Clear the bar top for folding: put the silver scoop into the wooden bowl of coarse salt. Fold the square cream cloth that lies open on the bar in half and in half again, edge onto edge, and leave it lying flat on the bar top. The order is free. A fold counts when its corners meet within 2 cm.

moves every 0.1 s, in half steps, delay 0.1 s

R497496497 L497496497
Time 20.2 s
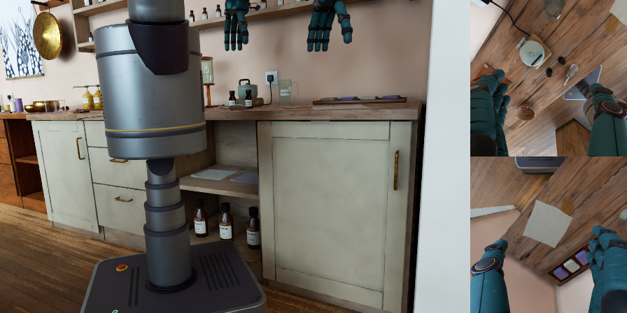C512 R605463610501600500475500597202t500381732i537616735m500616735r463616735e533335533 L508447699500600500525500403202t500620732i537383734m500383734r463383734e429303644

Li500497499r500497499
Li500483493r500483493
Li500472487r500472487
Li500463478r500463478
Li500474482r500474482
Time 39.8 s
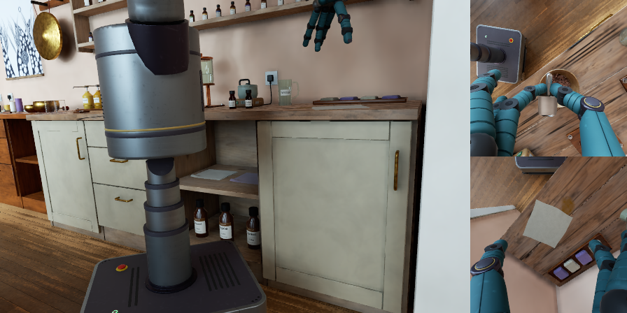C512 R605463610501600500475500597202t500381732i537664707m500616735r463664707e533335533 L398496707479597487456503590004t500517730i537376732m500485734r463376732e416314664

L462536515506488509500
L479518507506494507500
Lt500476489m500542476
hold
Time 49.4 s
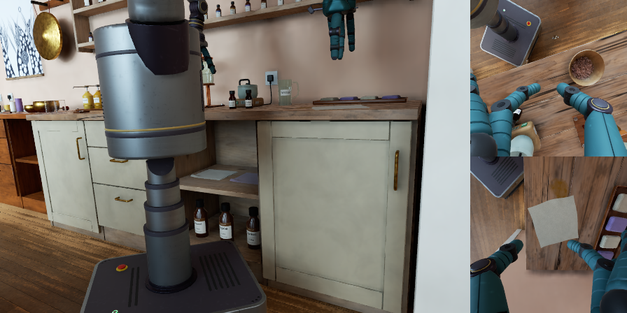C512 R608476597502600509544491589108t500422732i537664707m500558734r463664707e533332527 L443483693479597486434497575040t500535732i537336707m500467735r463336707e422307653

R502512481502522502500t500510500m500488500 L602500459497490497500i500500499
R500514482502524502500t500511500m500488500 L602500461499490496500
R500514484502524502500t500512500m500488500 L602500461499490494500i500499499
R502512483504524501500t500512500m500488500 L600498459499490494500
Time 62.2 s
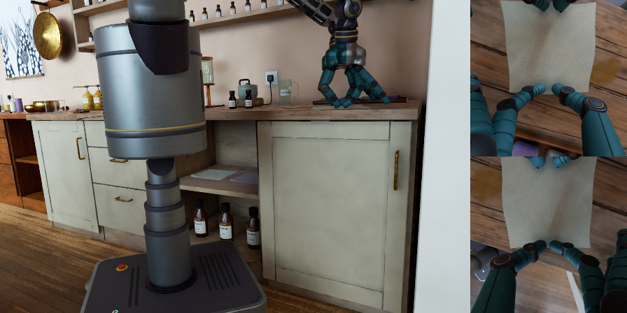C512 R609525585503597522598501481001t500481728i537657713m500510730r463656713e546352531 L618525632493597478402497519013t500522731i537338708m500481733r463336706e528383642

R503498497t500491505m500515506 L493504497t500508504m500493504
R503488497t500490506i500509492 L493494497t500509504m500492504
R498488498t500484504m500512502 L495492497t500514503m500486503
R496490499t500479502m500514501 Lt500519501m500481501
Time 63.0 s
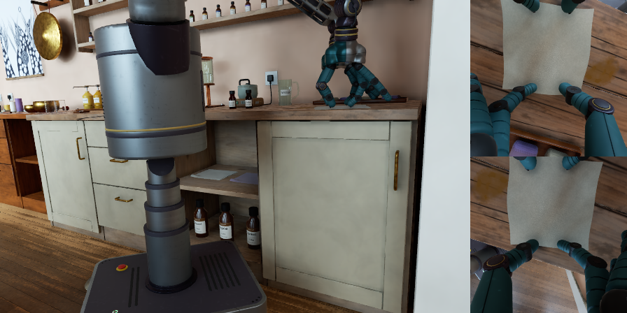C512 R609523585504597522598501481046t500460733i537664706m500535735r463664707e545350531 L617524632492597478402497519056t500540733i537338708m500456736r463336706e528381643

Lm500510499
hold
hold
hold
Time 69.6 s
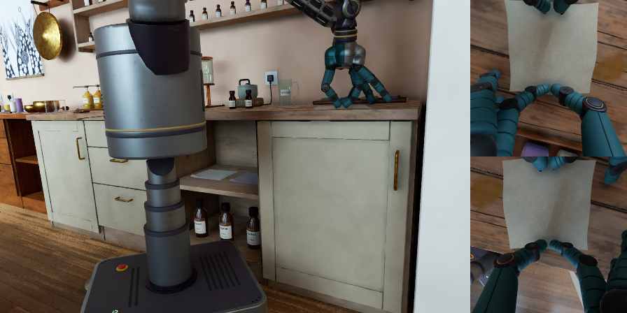C512 R610524586505597523597501474002t500483732i537664706m500513735r463664707e546351531 L622525631494597478403500526008t500520729i537375734m500484732r463371730e529386642

Rt500505500m500495500 Lt500484494i500490494m500528487r500493497
Rt500505500m500495500 Lt500478490i500499499m500536481r500498499
Rt500505500m500494500 Lt500482491i500506503m500525486r500505502
Rt500506499m500495499 Lt500488495i500511506m500517491r500511506
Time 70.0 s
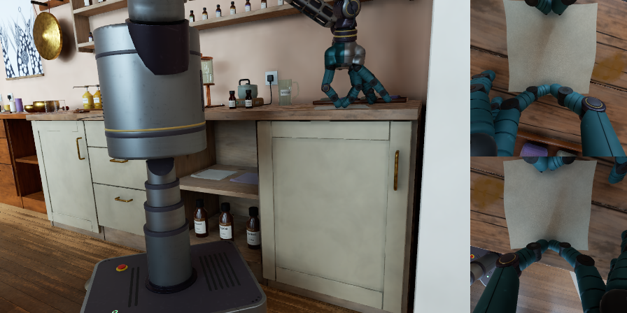C512 R609524587505597523597501474000t500485732i537664706m500510735r463664707e546351532 L621526631493597478403499526000t500516727i537365727m500494728r463365727e530387642

Rt500507499 Lt500494497i500511505m500510495r500511506
Rt500509497i500499502m500488495r500499501 Lt500499499i500512505m500502499r500511505
Rt500518491i500494506m500472486r500492507 Lt500505501i500512505m500494502r500512505
Rt500528485i500490508m500458475r500490508 Lt500510503i500512504m500486505r500512505
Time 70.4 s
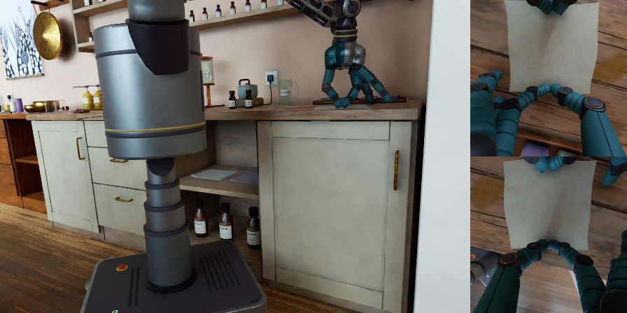C512 R609524587505597523597502474000t500486733i537664706m500509736r463664707e546351532 L622526631494597478403500526000t500517727i537378733m500493728r463368729e529386642

Rt500530484i500490508m500455473r500490508 Li500497498m500487505r500508504
Ri500490508r500490508 L492508500t500497499i500482492m500508497r500497498
Ri500490507r500490507 L491510498t500484494i500480491m500529486r500495498
Ri500489507r500489507 Lt500478491i500491496m500535481r500499500
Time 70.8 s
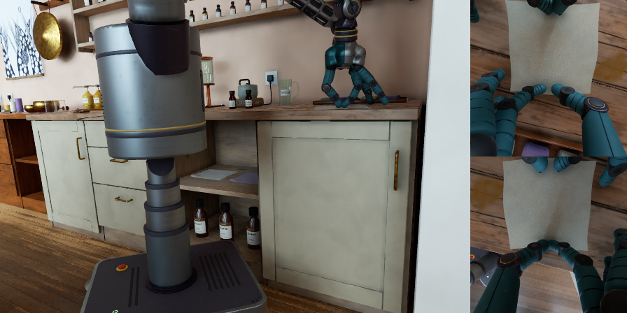C512 R610524587505597523596501474000t500487732i537653716m500508735r463652716e546351532 L622526631494597477403500526009t500521728i537379733m500484732r463370730e530386642

Ri500489507r500489507 Li500501501m500524487r500505502
Ri500489506r500489506 Li500505503m500524487r500507503
Ri500489506r500489506 Lt500483493i500505502m500525487r500508504
Ri500490505r500489506 Lr500508504
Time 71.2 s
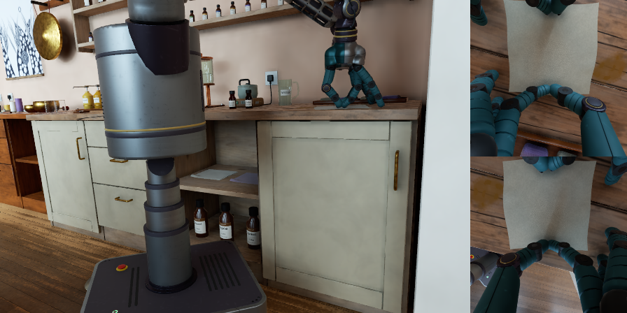C512 R610524587505597523596501474000t500487732i537639725m500508735r463638725e546351532 L622526631494597477403500526000t500515727i537372730m500494728r463367728e530386642

Ri500490505r500490505 L496508499t500482493i500502501r500508504
Lt500485494i500507503m500522489r500511505
Ri500495502 Lt500491496i500512505m500514493
Lt500496498i500512505m500507497r500512505
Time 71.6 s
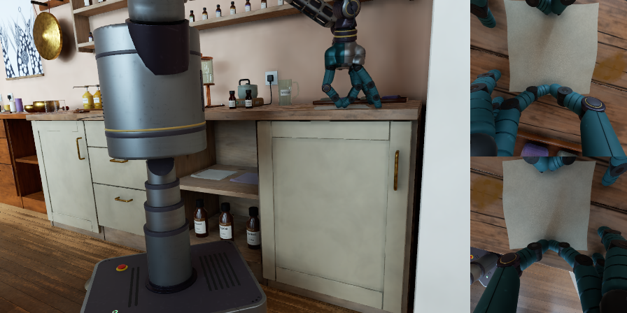C512 R610524587506597523597501474000t500487732i537626731m500508735r463629730e546351532 L622526631494597478403500526000t500515727i537376732m500493728r463368728e530386642

Lt500502500i500512504m500499500
Lt500507502i500512504m500491503r500512505
Lt500508503i500496498m500489504r500510505
Rt500506498i500502499m500493496r500497501 Lt500497499i500479492m500507497r500500501
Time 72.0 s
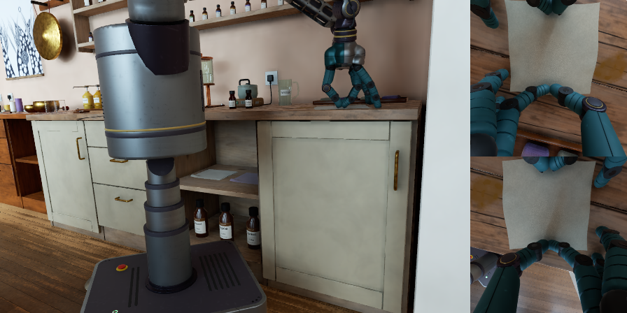C512 R610524587506597523597500474000t500487732i537624732m500508735r463628730e545351532 L622526631494597478403500526000t500517727i537392738m500490730r463371729e529386642

Ri500513494r500509496 Lt500486494i500476491m500527487r500497499
Rt500529485i500512494m500455473r500508496 Lt500481492i500487495m500533483r500501500
Ri500503498r500502499 Li500499499m500526486r500504502
Ri500495503m500455474r500494503 Li500503501r500506503
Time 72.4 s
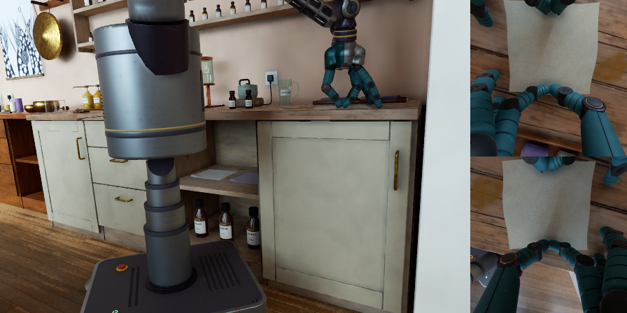C512 R610524587506597523597501474000t500488731i537635727m500509735r463635727e546351532 L621526631494597477403500526000t500515726i537371730m500493728r463368728e529386642

Ri500493504r500492504 Lt500486494i500507503m500523488r500510505
Ri500494503r500493503 Lt500491496i500512505m500516492r500512505
Ri500495502 Lt500497498i500512505m500508496
Rr500494503 Lt500502501i500512504m500501500r500512505
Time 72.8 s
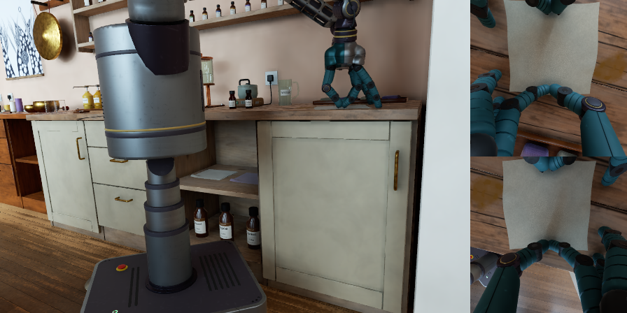C512 R610524587506597523597501474000t500488731i537628731m500508735r463630729e546351532 L622526631494597477403500526000t500515727i537379733m500493729r463370729e529386642

Lt500507502i500512504m500492503
Lt500510504i500501500m500487505r500511505
L491508498t500501500i500482493m500501499r500501501
Lt500490496i500476491m500522489r500496499
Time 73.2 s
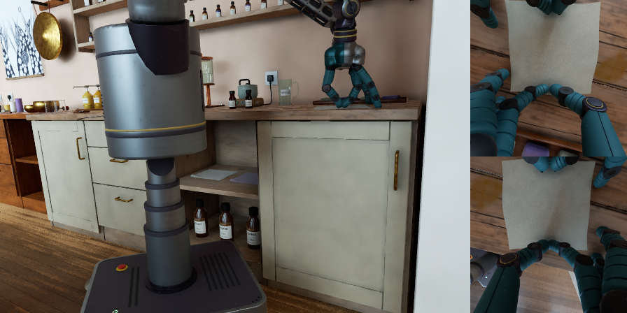C512 R610524587506597523597500474000t500488731i537625732m500508735r463628730e545351532 L622526631495597477403501526004t500518727i537392738m500486732r463372730e529386642

R497506497 Lt500481492i500485494m500534482r500498500
R497494497 L496494499i500497499m500526486r500503502
R497478497t500516493i500505498m500476488r500502499 L498476498t500483493i500503501r500506503
R498474498i500509496r500507496 L497474497i500504501m500525487r500506503
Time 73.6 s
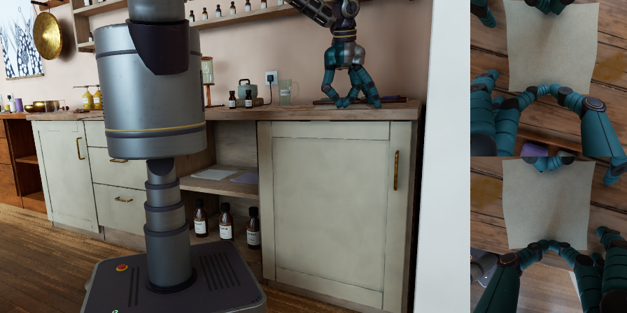C512 R610524586506597523597500474000t500488731i537625732m500509735r463627731e544350532 L622525631494597477403500526000t500515726i537371731m500493728r463369729e529385642

Rt500517493i500510495m500475487r500510495 Lt500483493i500503501m500526486r500504502
Rt500518492i500507496m500474486 Li500502501r500503501
Rt500517492i500505497r500504498 Lt500508505i500461475m500491506r500462475
Rt500517493m500475487r500503498
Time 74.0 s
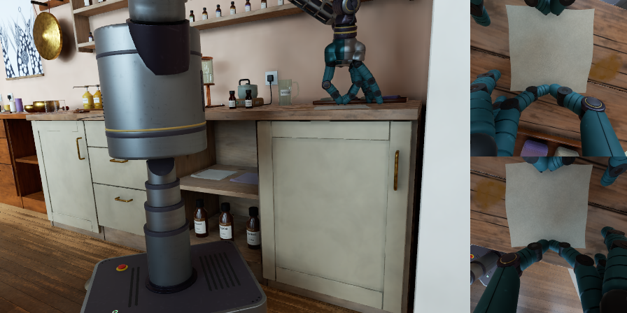C512 R610521586506597523596500474000t500488732i537635727m500509735r463635727e544348531 L621523631492597477403498526000t500514727i537375732m500493729r463375732e529385641

Rt500517492i500495503r500495503 Lm500492505
Rt500513494i500489506m500480490r500489506 Lt500502502m500499502
Rt500508496i500489506m500486493r500489506 Lt500499501
Rt500505497i500489505m500491495r500488505 Lt500497500m500503500
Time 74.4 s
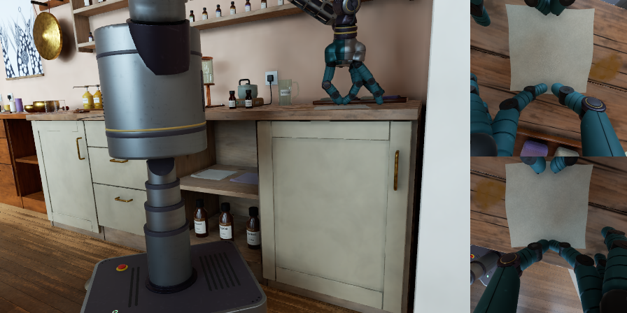C512 R610521586506597523596501474000t500488732i537632729m500509735r463632729e544349531 L621523631492597477403498526009t500522731i537337707m500485735r463336707e530385641

Rt500502498i500488505m500495497r500488505 Lt500496500m500504500
Rt500499499i500495502m500498498r500495502 Lt500504500m500491500
Rt500489500i500516492m500509500r500516492 Lt500511500m500485500
Rt500477500i500529485m500523500r500530484 Lt500516500m500480500
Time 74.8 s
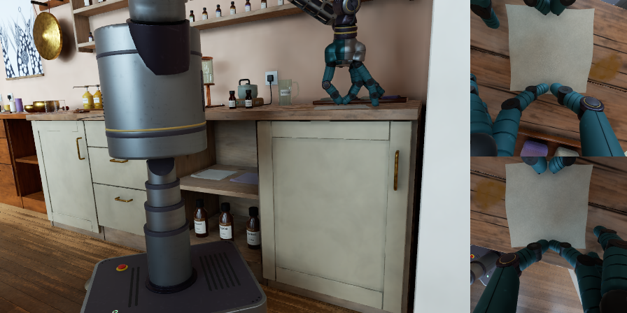C512 R610521586506597523596501474000t500486731i537619735m500511735r463619735e544349531 L621523631491597477403497526004t500519732i537336707m500487735r463336707e530385641

Rt500475501i500536478m500526501r500536478 Lt500515500m500485500
Ri500528480r500521486
Rt500492500m500508500r500517487 Lt500505500
Rt500498500m500501500
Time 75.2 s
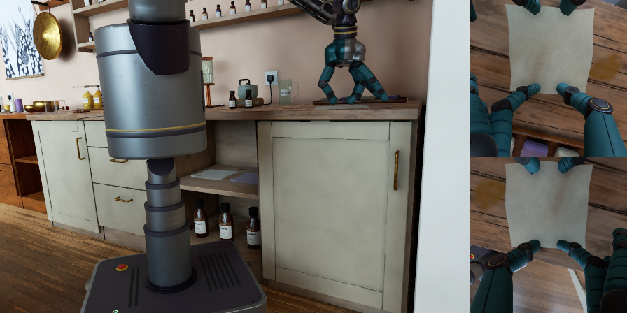C512 R610521586506597523596500474044t500463732i537657713m500535735r463655714e544349531 L621523631491597477403497526041t500536732i537336707m500467735r463336707e530385641

hold
Rt500501500m500499500
Ri500501499
Rm500499500
Rt500501500
Rt500501500m500499500
Rt500501500
hold
R496488493500498500500 L498494498
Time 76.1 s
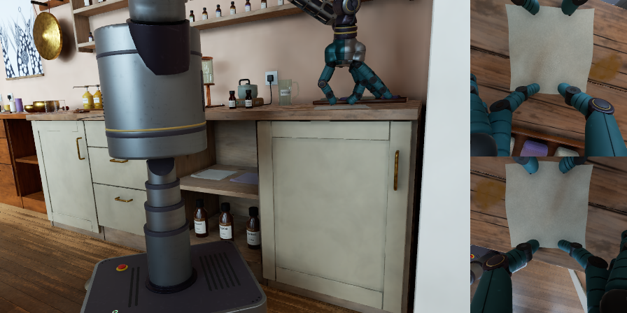C512 R610521586506597523596501474045t500462732i537664707m500535735r463664707e544349531 L621523631491597477403497526044t500538732i537336707m500465735r463336707e530385641

R494468481500494498500 L498490498
R489460470497486497500 L498484498
R483468461495476495500 L498480498502500498500
R482482457495468495500 L498482498503500497500
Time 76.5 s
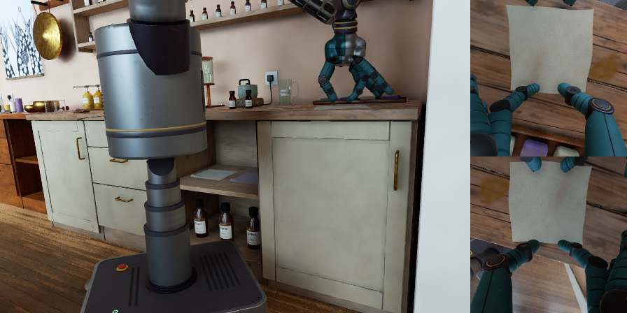C512 R609516582506597522598498481045t500462732i537664706m500535735r463664707e541343527 L621521631492597477403498526044t500538732i537336707m500465735r463336707e529383641

R482486455495466495500 L500486498506500499500
R484488454495466495500 L500488498506500499500
R483486461495464495500 L499488496507502496500
R484488467493464495500 L499488496509502496500
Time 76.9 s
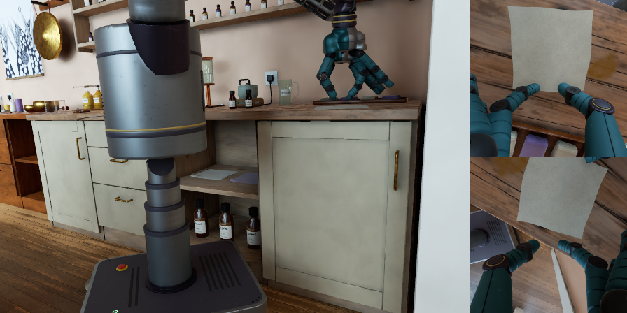C512 R606513574506598521600493504045t500462732i537664706m500535735r463664707e541339520 L622519631493598480403498526044t500538732i537336707m500465735r463336707e529380640

R487488470493466495500 L499490494509500496500
R486492474493466495500 L500492498507500496500
R489492478495466495500 L500494498507502496500
R492492481495466495500 L497494497507502496500
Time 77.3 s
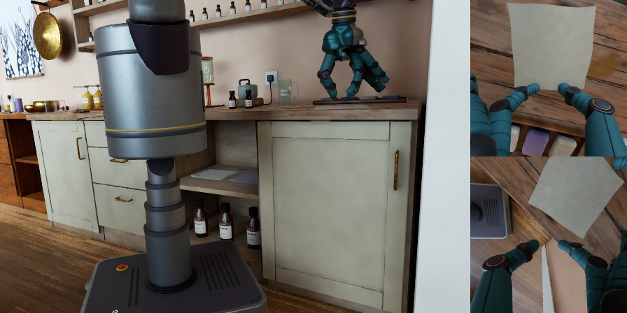C512 R602511567506598518593488535045t500462732i537664706m500535735r463664707e540336514 L622518631496599487403499526044t500538732i537336707m500465735r463336707e528374636

R492492483495466497500 L499492496507500496500
R491494488495466497500 L499492496506500499500
R491494488497466495500 L500492498506500499500
R492494490497466495500
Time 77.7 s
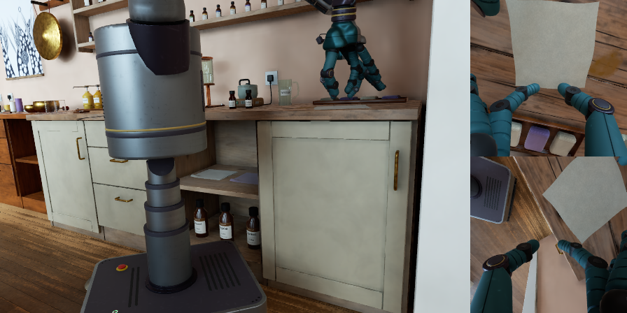C512 R601511563505599516579487559045t500462732i537664706m500535735r463664707e540336510 L622517631498600492404500526044t500538732i537336707m500465735r463336707e528371634

R494494491497466495500 L498494498503502497500
R494494493495466497500 L497496497
R494496493497466497500 L497496497502500500500
R495496497497466495500 L500496498502500500500
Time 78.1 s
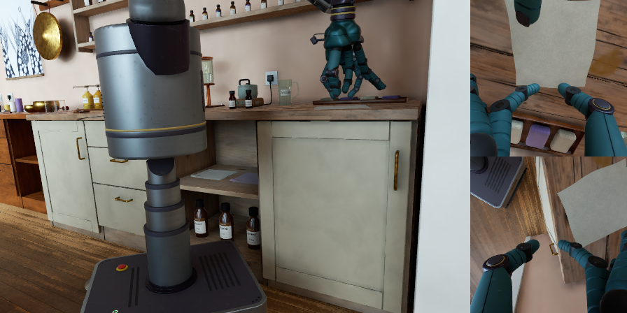C512 R600510561504599514560486579045t500462732i537664706m500535735r463664707e540336507 L622517631499600494404500527044t500538732i537336707m500465735r463336707e528370633

R495496495497466495500
R495496497497466497500
R495496497497466497500 L496496501
R496496499497464497500
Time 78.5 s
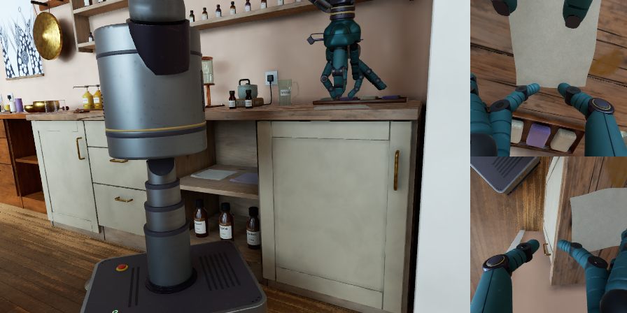C512 R600510561504599513536486592045t500462732i537664706m500535735r463664707e541337504 L623517630499600495404500527044t500538732i537336707m500465735r463336707e528370632

R496496501497464495500
R498496500497466495500
R498496502497466497500
R498496502497466497500
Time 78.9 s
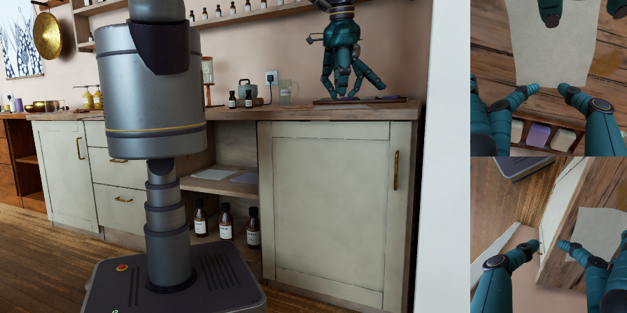C512 R599510561504599512508488599045t500462732i537664706m500535735r463664707e542338502 L623517631499600495404500527044t500538732i537336707m500465735r463336707e528370632

R501498504499466496500
R501498506499466496500
R500498508497466497500
R500498508497466497500
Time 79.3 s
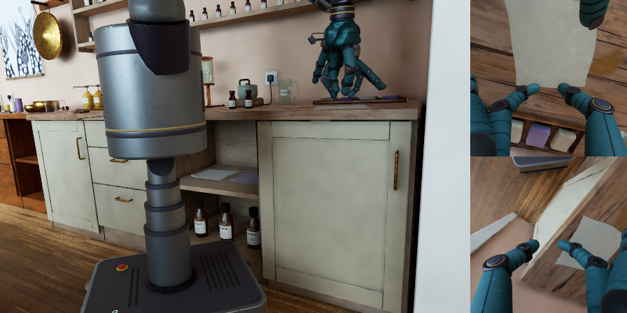C512 R600510562503599511484490598045t500462732i537664706m500535735r463664707e543339500 L623517631499600495404500527044t500538732i537336707m500465735r463336707e528370632

R502498510497466497500
R505498511497466497500
R505498515497464497500
R505500515497464497500
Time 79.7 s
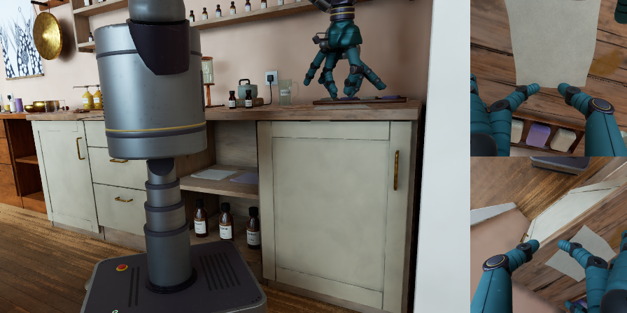C512 R601510565503600509454493589045t500462732i537664706m500535735r463664707e546343500 L623517631499600495404500527044t500538732i537336707m500465735r463336707e528370632

R506502517499466496500
R506502519499466496500
R505502523500466498500
R508504527498466498500
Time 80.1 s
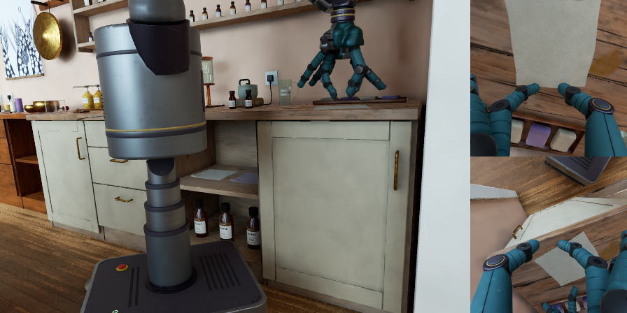C512 R602511569502600507431496573045t500462732i537664706m500535735r463664707e549347500 L623517631499600495404500527044t500538732i537336707m500465735r463336707e528370632

R509506531497466497500
R510508537499466496500
R510510545499464496500
R512512544499466496500
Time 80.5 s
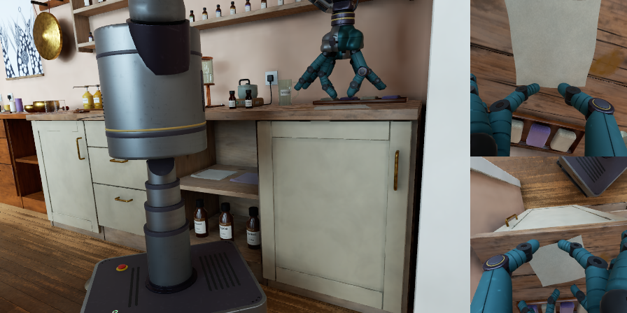C512 R604513575501600506416498554045t500462732i537664706m500535735r463664707e551352503 L623517631499600495404500527044t500538732i537336707m500465735r463336707e528370632

R513512548499468496500
R511512541500474498500
R507508531502482498500
R504502518502490498500
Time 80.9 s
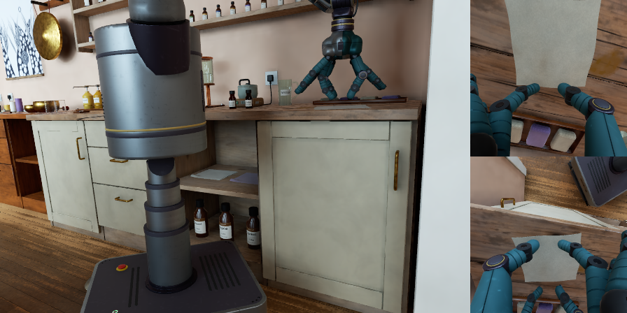C512 R608516585500600504405499530045t500462732i537664706m500535735r463664707e556361510 L623517631499600495404500527044t500538732i537336707m500465735r463336707e528369632

R499498506502496498500
hold
hold
hold
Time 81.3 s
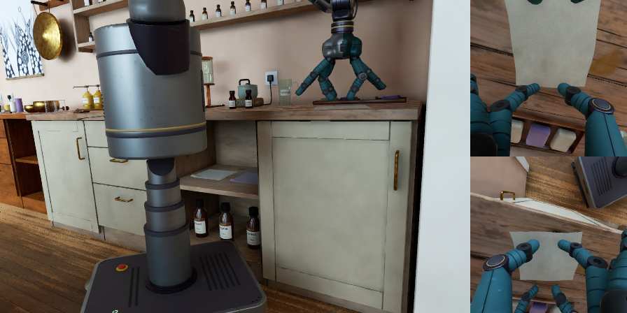C512 R608517587501600505404500527045t500462732i537664706m500535735r463664707e556361510 L622517631499600495404500527044t500538732i537336707m500465735r463336707e528370632

R502512500 L498514498
R506528501502500500500 L498532498
R504534501 L498538498500498502500
R502526502 L500526498
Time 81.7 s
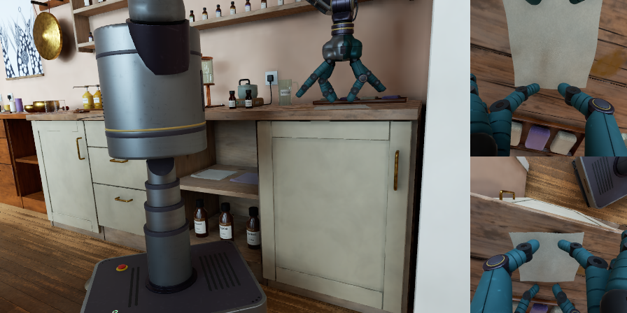C512 R609520587501600505404500527045t500462732i537664706m500535735r463664707e557363511 L622520631499600495404500527044t500538732i537336707m500465735r463336707e529372632

R498510500 L498510498
hold
hold
R498496498
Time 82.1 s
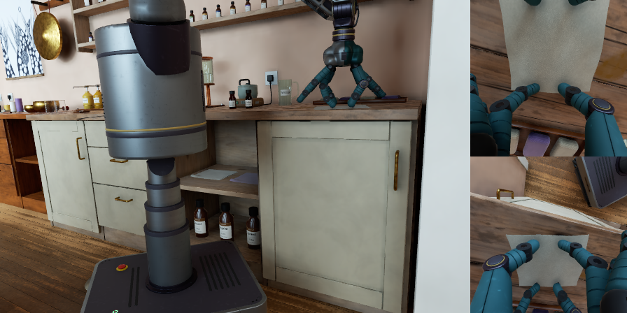C512 R609524588501600506404500527045t500462732i537664706m500535735r463664707e558366511 L622525631498600495404499526044t500538732i537336707m500465734r463336707e530375632

hold
R500502500 L498502498
R500506500 L498506498
R498508498 L498508498
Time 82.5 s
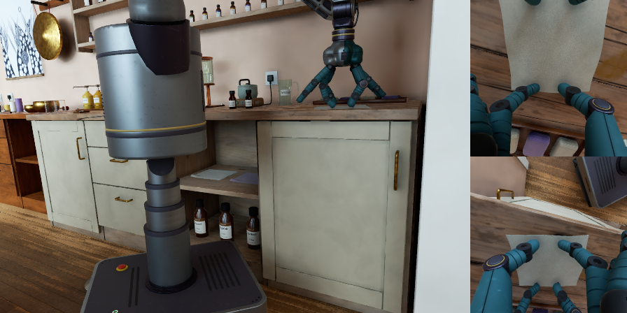C512 R609524588502600506404500527044t500463732i537664706m500535735r463664707e558366512 L622525631498600495404499526044t500537732i537336707m500465734r463336707e530376632

R496510499 L498510498
hold
hold
R498508498m500499500
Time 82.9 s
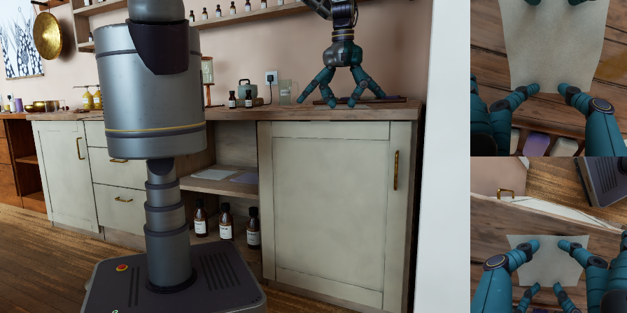C512 R609524588502600506404501527044t500463731i537664706m500535735r463664707e558366512 L622525631498600495404499526044t500538731i537336707m500466734r463336707e531376632

Rt500499501
Lt500500501m500499501
hold
hold
Rt500498501
hold
Lm500498501
hold
L498508498
Rt500497501
hold
Rt500497502
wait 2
R496510499500500500500
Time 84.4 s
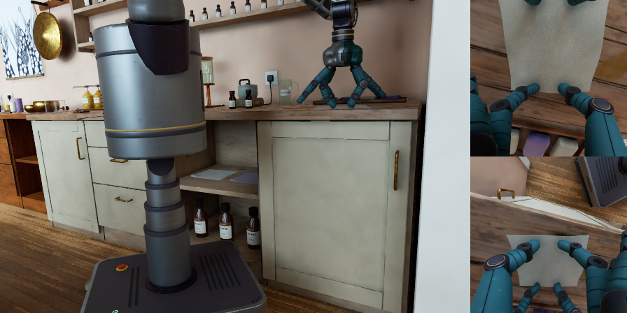C512 R609524588503600505404501527043t500463732i537664706m500535734r463664707e558366512 L623525631498600495404499526044t500538732i537336707m500466734r463336707e531376632

Rt500496501 L498510498
R496508499 Lm500497501
R498508498m500501501
hold
hold
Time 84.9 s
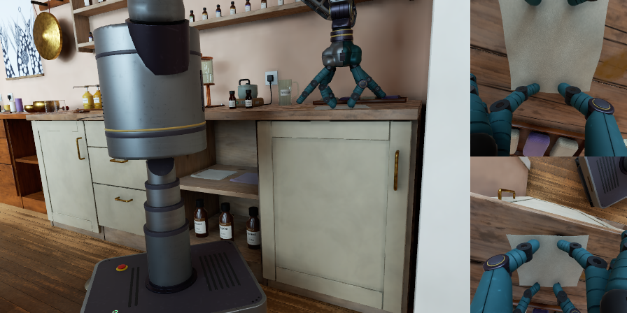C512 R609524588504600505404502527043t500462732i537664706m500534734r463664707e557365513 L623525631497600495404499526044t500538732i537336707m500466734r463336707e531377632

Rm500502501
hold
Rm500503501
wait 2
R498510498 Lm500496501
Rm500503501 L498508498
R498508498m500504501
L498510498
R498508498500500500500
hold
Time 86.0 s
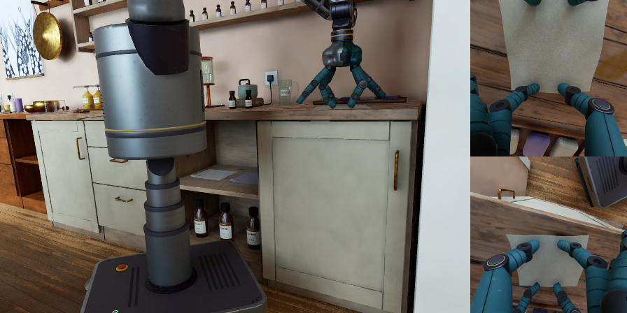C512 R609524588503600505404502527043t500463732i537664706m500534734r463664707e557366513 L623525631497600495403499526044t500538732i537336707m500465735r463336707e531376632

hold
Rt500497500
Rm500504501 Lm500497501
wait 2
R498502498497500503500t500499500m500502501 Lt500500499
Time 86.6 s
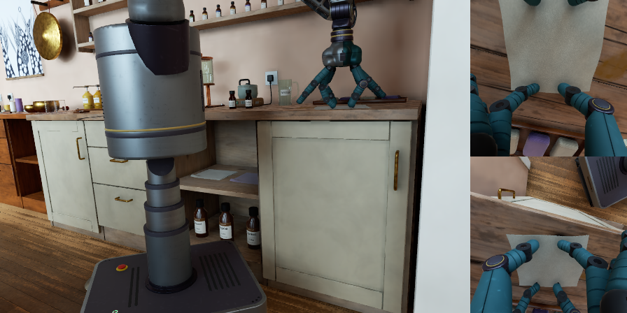C512 R609525588503600505404502527044t500462732i537664706m500534734r463664707e557366513 L623525631497600495403499526044t500538732i537336707m500465734r463336707e531376632

R498498500493500504500t500504499i500496504m500494499r500497502
R498500500t500509497i500490508m500486496r500492507
R498504498t500512497i500490508m500482495r500490508 L496508499
Rt500498502i500504496m500506502r500504497 Lt500498500i500501501m500503500r500501500
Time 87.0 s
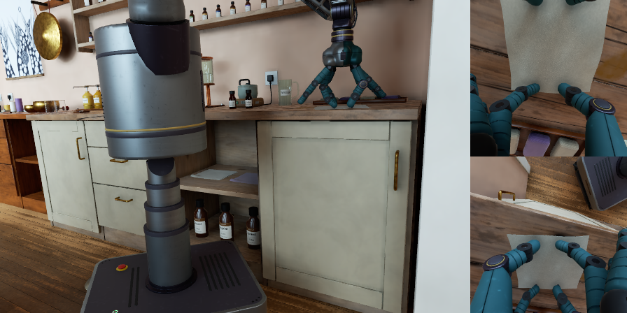C512 R609525588502600502404501527026t500468729i537655714m500522731r463657713e558367515 L623525631498600495404499526044t500538731i537336707m500466734r463336707e531376632

Rt500493503 Lt500494499i500507506m500510498r500505504
R498500498498500500500t500491503 Lt500489498i500510508m500517495r500510508
Rt500491503m500507502 Li500510508r500510508
Rm500506501 Lt500504502i500494495m500490503r500495496
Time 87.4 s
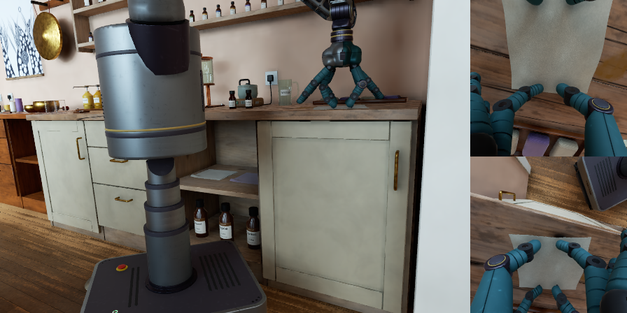C512 R609525588502600501404502527036t500466731i537664707m500530733r463662709e557367516 L622525631497600495403499526025t500531730i537344713m500478731r463343713e531376632

Rt500492503m500507502 Lt500509503i500491492
Rt500492502m500506501 Lt500511504i500492493
Rt500492502m500506502 Lt500511503
Lt500510503m500494502r500499499
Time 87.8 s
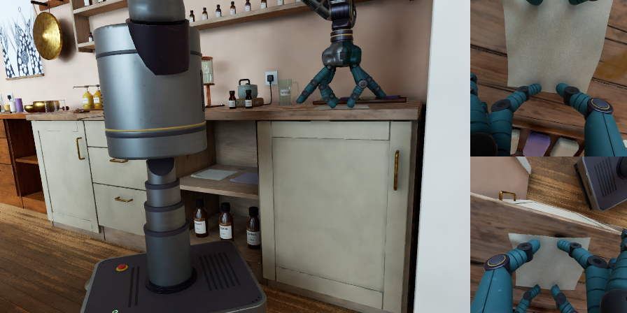C512 R609524588502600501404502527042t500464732i537664707m500534734r463662709e557366516 L623525631498600495403499526036t500534731i537337707m500469734r463337707e531376632

R500506498t500492501 Lt500510502m500494501
Lt500509502m500494501
R500508498 L494510499500500500500t500508502m500494501
Rm500506501
